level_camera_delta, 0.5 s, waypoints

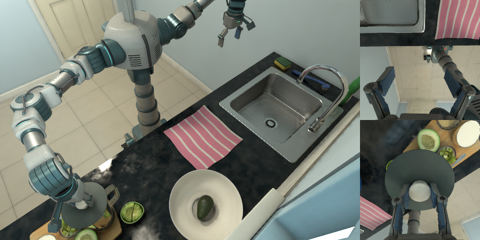R -310 710 197, 0 100 1, -100 0 -2, 39. L 230 582 884, 0 100 0, -80 0 -60, 96. Base. Camera 1862, 0 80 60, 100 -1 0

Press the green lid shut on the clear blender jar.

R497515496499500501462 L500500500500500500500 B500500500
